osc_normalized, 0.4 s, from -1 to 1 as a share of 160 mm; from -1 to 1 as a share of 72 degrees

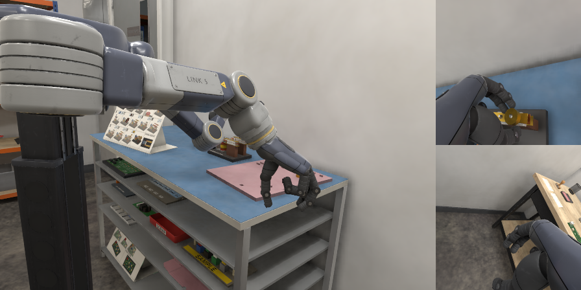R 493 -240 175, 1 0 -100, 100 0 1, 49, tips 15 14 125, 24 79 126, 6 78 125, -10 40 66, -21 40 60. L 460 623 111, 0 2 -100, -29 -96 -2, 28, tips 15 -25 124, 23 -68 125, 6 -68 125, -10 -41 66, -21 -39 59. Base. Camera 366 -797 428, -2 97 -25, 100 3 4

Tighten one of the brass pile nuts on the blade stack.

[0.000, 0.002, 0.001, 0.000, 0.000, 0.000, -0.02, 0.000, 0.000, 0.000, 0.000, 0.000, 0.000, 0.000, 0.000, 0.000, 0.000, 0.000, 0.000, 0.000, 0.000, 0.000, -0.004, 0.001, -0.006, -0.004, 0.004, -0.016, 0.54, 0.002, -0.024, 0.000, 0.001, -0.002, 0.001, 0.000, 0.005, -0.004, 0.000, 0.000, 0.000, 0.000, 0.000, 0.000, 0.000, 0.000, 0.000]
